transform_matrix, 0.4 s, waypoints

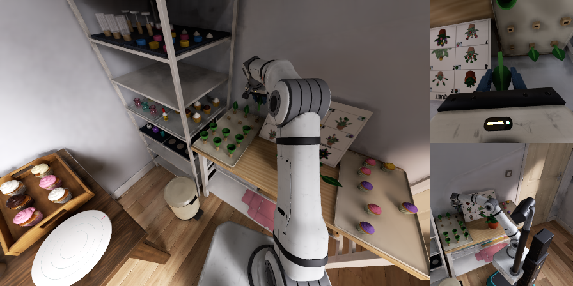R 747 185 219, 41 -28 -87, 34 93 -14, 41. Base. Camera -1 178 641, 64 23 -74, 34 -94 0
matrix: -0.847 0.342 0.406 0.747 0.239 0.928 -0.285 0.185 -0.475 -0.144 -0.868 0.219; gripper: 0.041
base: 0.000 0.000 0.000

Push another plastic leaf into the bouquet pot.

matrix: -0.935 0.349 0.069 0.621 0.319 0.909 -0.267 0.146 -0.156 -0.228 -0.961 0.286; gripper: 0.031
